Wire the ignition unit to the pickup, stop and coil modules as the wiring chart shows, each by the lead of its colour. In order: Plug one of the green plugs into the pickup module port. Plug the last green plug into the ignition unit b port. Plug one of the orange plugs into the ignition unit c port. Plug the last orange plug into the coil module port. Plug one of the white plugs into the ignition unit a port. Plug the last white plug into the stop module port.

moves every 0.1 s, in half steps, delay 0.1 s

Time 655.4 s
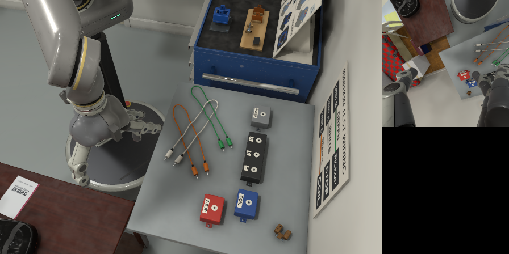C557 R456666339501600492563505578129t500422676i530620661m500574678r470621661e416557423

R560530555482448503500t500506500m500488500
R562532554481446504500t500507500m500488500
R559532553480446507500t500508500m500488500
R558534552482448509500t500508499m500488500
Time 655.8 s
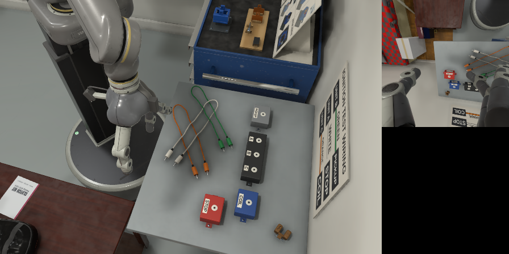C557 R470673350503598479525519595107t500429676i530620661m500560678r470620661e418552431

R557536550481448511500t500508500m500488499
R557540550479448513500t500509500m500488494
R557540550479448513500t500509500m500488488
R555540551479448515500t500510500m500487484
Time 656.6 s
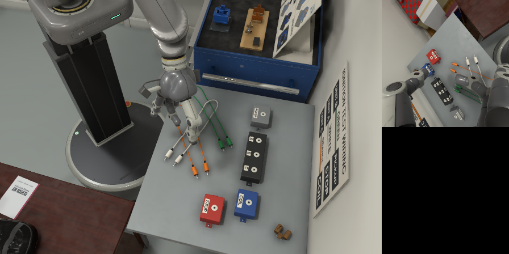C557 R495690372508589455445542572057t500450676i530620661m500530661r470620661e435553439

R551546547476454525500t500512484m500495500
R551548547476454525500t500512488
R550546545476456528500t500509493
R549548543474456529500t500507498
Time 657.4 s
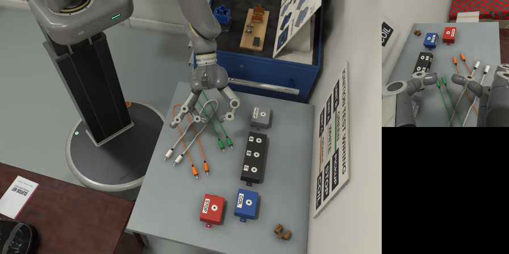C557 R517712391512573433402519504028t500472658i530620661m500523660r470620661e469569450

R544560540474462536500t500500499i500505496m500499500r500505496
R542564536474464536500t500501500i500505496m500502500r500505496
R534562530480472530500m500503501e558580542
R521556519485482521500i500504497r500504497e542566526
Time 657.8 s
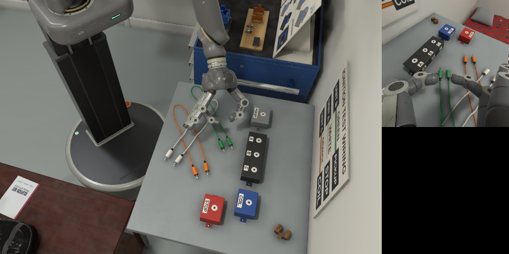C557 R528727400514563423405487472025t500474658i530623659m500523660r470623659e488590463

R510540510493490510500
R502518503497496502500
R500504500
hold
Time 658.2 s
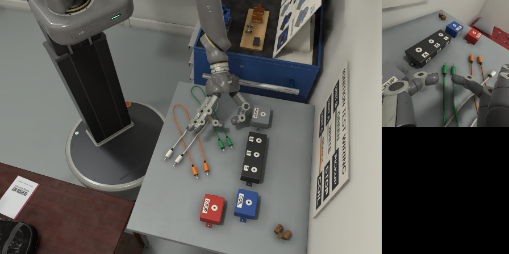C557 R529732402514560422407481469025t500474658i530624658m500523660r470624658e492596465

hold
hold
R499510488500496500500
R499520476500490500500
R501526467500488500500
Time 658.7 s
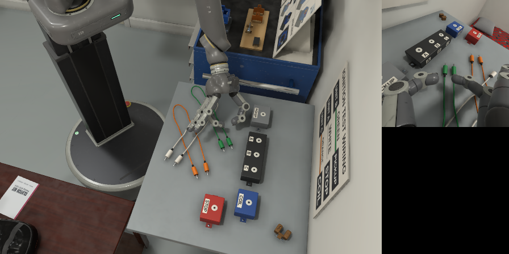C557 R529734400516560422408481467025t500474658i530624658m500523660r470624658e492598464

R502526469500488500500
R502526476500490500500
R501524482500492500500
R499520488
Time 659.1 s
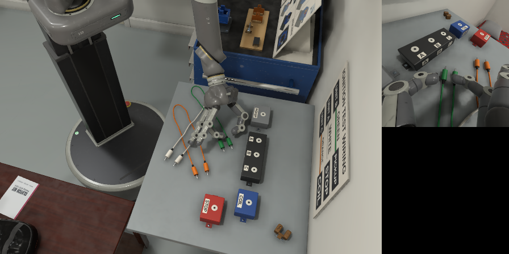C557 R530740394522560423411481460025t500474658i530624658m500523660r470624658e494603461

R501514494
R500510500502498499500
R498510501
hold
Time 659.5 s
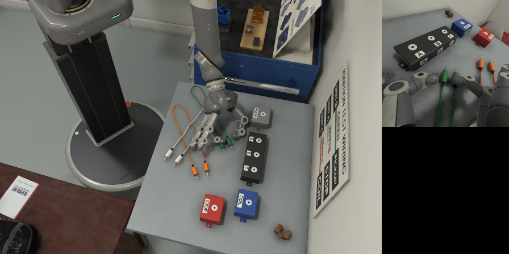C557 R530741393523560424411481458025t500474658i530624658m500523659r470624658e494604460

R498510501500500500500m500501502
hold
hold
hold
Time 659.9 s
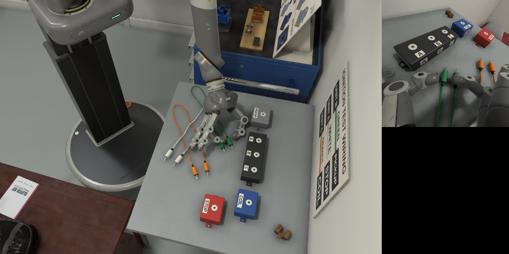C557 R530742393523560423411481458025t500474658i530624658m500523659r470624658e495605461

Rm500502503
R498508501t500505501m500497502
R498506501t500505500
R497500500t500505500m500496501
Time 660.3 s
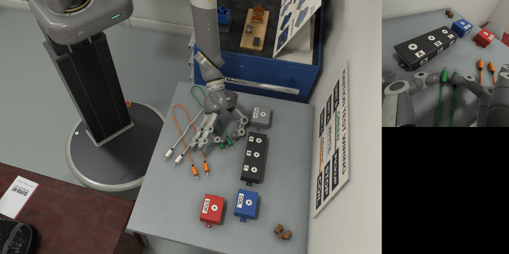C557 R530741393523560423411481458022t500476658i530624658m500522659r470624658e495604461

R499492498t500504500m500496501
R499480498m500495500
R500470500t500503500m500495500
R500464500t500504500m500495500
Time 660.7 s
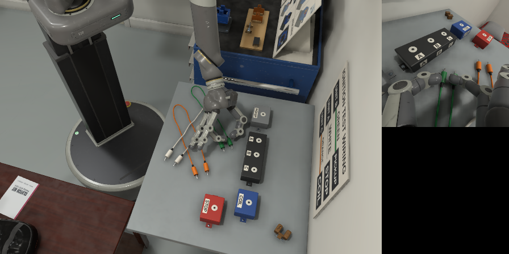C557 R530739392523560424411481458012t500481658i530624658m500516660r470624658e494602461

R500460500t500504500m500495500e483462497
R500466500t500504500m500495500
R499484498t500504500m500495500
Rt500505499m500495500
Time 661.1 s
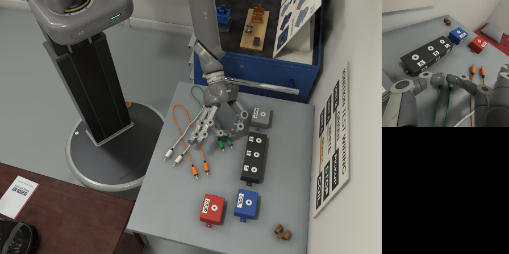C557 R530731392524560424411481458003t500485659i530624658m500511660r470624658e490595461

R500500500t500505499
Rt500505499
Rt500492500m500510500
Rt500486500m500515499
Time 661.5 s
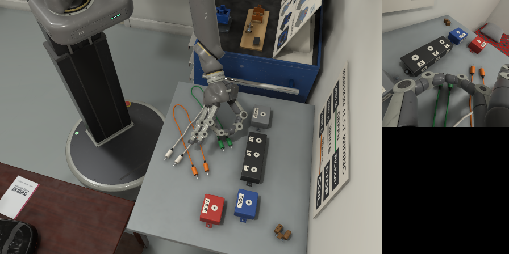C557 R530731392524560424411481458000t500488659i530624658m500508661r470624658e490595461

hold
hold
Rt500497499
hold
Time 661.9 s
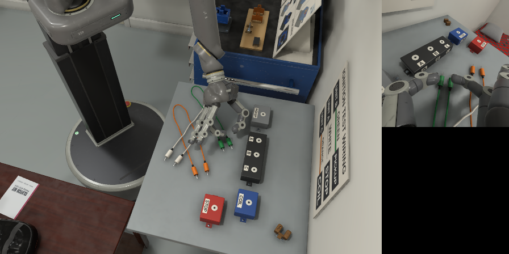C557 R530731392524560424411481458024t500475658i530624658m500523660r470624658e490595461

hold
R500500500
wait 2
R500510500500494500500
R500520500500490500500
R498528501500486500500
R498530501500486500500
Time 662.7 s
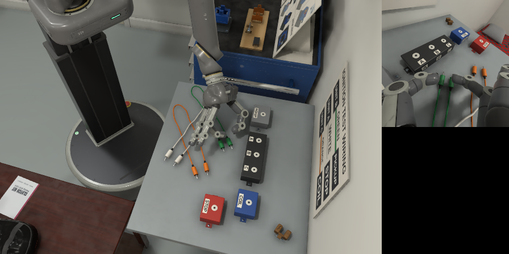C557 R530733393526560425413481454025t500475657i530624658m500523660r470624658e491596460

R500530500500488500500
R500528500502490499500
R500522500
R498516501500498500500
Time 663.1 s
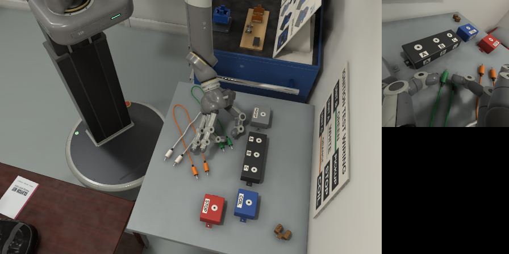C557 R530740393533561428418481447025t500475657i530624658m500523660r470624658e493602459

R500508500
R498508501
R497508500m500501501
hold
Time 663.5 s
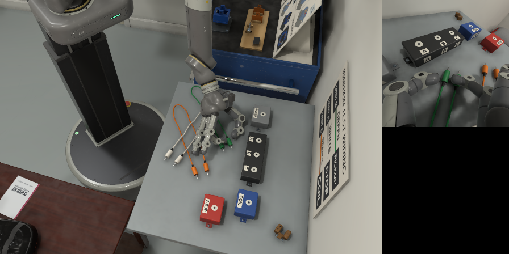C557 R531742393534560428418481446024t500475657i530624658m500522659r470624658e494604459

Rm500502502
hold
Rt500504501m500498502
Rt500505500m500497501
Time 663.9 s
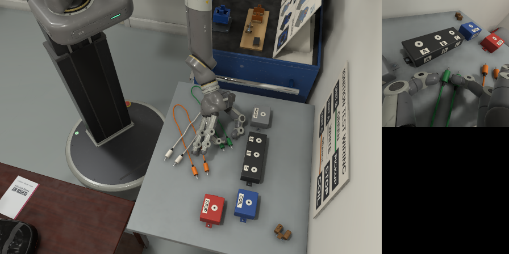C557 R531742393534560428418481446023t500475657i530624658m500522659r470624658e494604459

Rt500505500m500496501
R497506500t500504500m500496501
Rt500503500m500496501
Rt500503500m500496501
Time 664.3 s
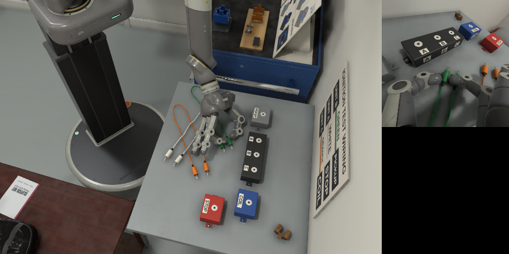C557 R530742393534560428418481446014t500480658i530624658m500517659r470624658e494604459

Rt500503500m500496501
Rt500504500m500496501
Rt500499499m500500501
Rt500505496i500499501m500491494r500499501
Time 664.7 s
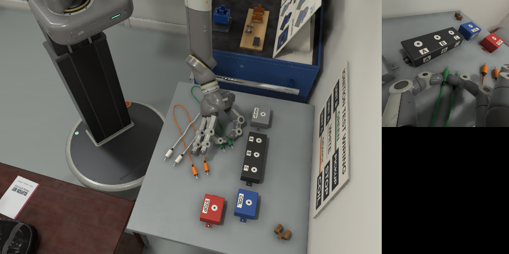C557 R530742393534560428418481446008t500483658i530624658m500514660r470624658e494603458

Rt500511493i500495504m500481488r500496504
Rt500516490i500492507m500475482r500492507
R498502501i500492507m500475483r500491507
R501496502t500517489i500492506m500474483r500492506
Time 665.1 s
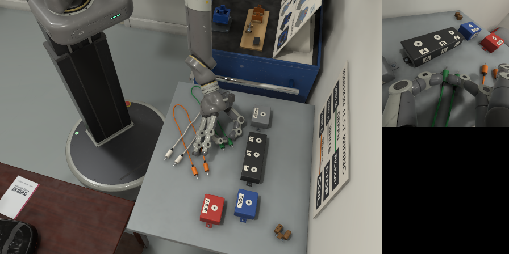C557 R530742393534561428418481446007t500483658i530618663m500513659r470618663e494604458

R503486500i500492506r500492506
R502474499t500516490i500495504m500476485r500492505
R500466500t500513492i500497502m500481489r500492505
R500460500t500510494i500497502m500486492r500494504
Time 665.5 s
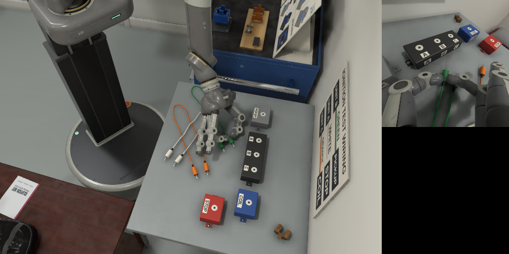C557 R531737393534561428418481446007t500483658i530608670m500513660r470606671e492599459

R500460500t500509495i500498501m500488493r500493504
R500474500r500496502e488476497
Ri500501499r500499500
Rr500499500
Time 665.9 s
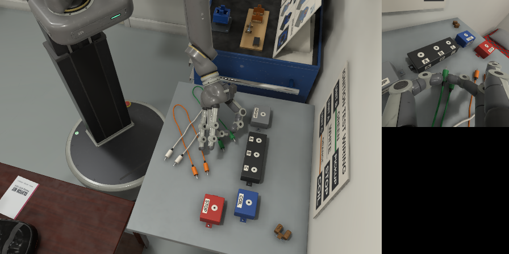C557 R531731393534561428418481446007t500483658i530603674m500513660r470601674e490594459

hold
Rr500497502
Rr500496501
hold
R500496500
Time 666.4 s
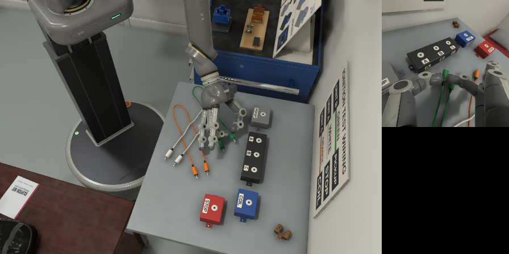C557 R531732393534561428418481446007t500483658i530602674m500513660r470599675e490594459

R500476500503500498500r500498501
R502452503509502496500
R510432507522504489500m500486492
R517426513537506483500
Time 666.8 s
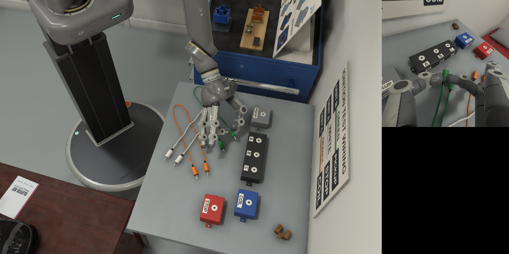C557 R531726393534562430417484446007t500483658i530602674m500513660r470595676e486588458

R523432515549508479500t500511493m500484490
R527444517556512479500t500513492m500482489
R533456518560514481500t500515491m500479487
R535464521563514484500t500516490m500477485
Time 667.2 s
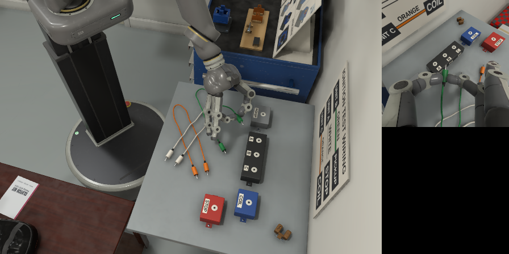C557 R536712397540577450413515452007t500483659i530602674m500513660r470595676e469570448

R535474521562514489500t500518488m500475483
R535482521560516491500
R538490524560516493500t500520487m500474483
R534494520560516498500
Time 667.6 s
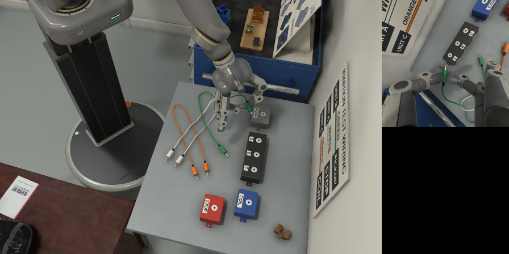C557 R544706403544588482411540476006t500482659i530602674m500512659r470595676e462566443

R534500520563518501500t500521485m500476485
R535508521564518506500t500521485m500478487
R535518521563518511500t500517489m500481489
R534524520562518514500
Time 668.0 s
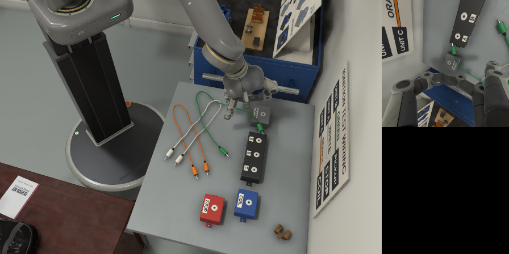C557 R551706408544588517410543509000t500487658i530602674m500504655r470595676e467574438

R487492492476492495500
Rt500517488m500480488
hold
Rt500518488
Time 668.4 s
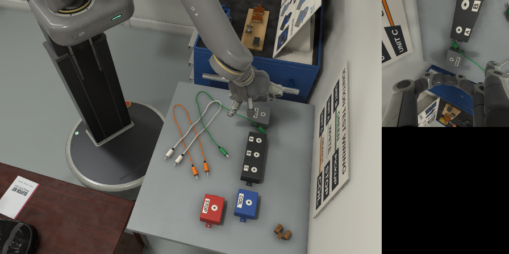C557 R552706408543588520410542511000t500487658i530602674m500504655r470594676e468575438

hold
Rm500479487
hold
R497500502496496498500t500515489i500507495m500482489r500503499
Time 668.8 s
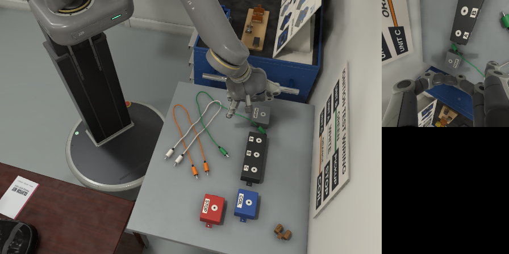C557 R552706408543588518410542510000t500487659i530602674m500505656r470594676e468574439

R496506501488490497500t500504494i500509494m500496497r500515492
R491508504475482496500t500492500i500517488m500513503r500521488
R487510509465474496500t500487499i500515489m500519504r500520488
R487516509459470495500t500489500r500516489
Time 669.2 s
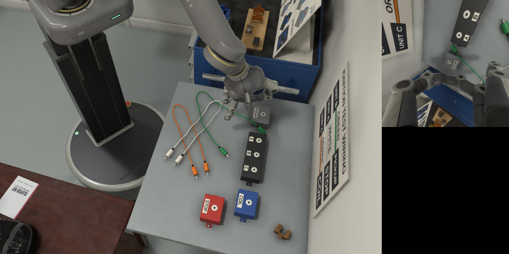C557 R551707408544589512410545498000t500486658i530608670m500506655r470607670e467572440

R489522508456466498500i500506495r500510492
R488524507454466501500i500508493
R487526509454466504500r500504497
R487530509455466506500
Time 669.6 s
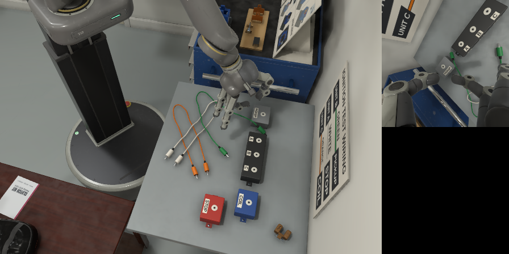C557 R548712410545589494417539462024t500475658i530620661m500523660r470623659e465570442

R488534507453468507500
R489538505454468509500r500501499e526520508
R492542509457468512500e544526532
R493546510461474511500
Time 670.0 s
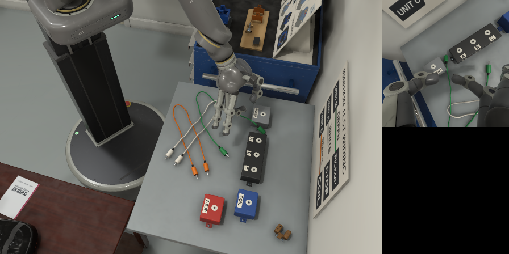C557 R545719411544586475429516431025t500474658i530625657m500523660r470623658e467573439

R494544505472484508500
R497534502486492505500
R498518501494498502500
hold
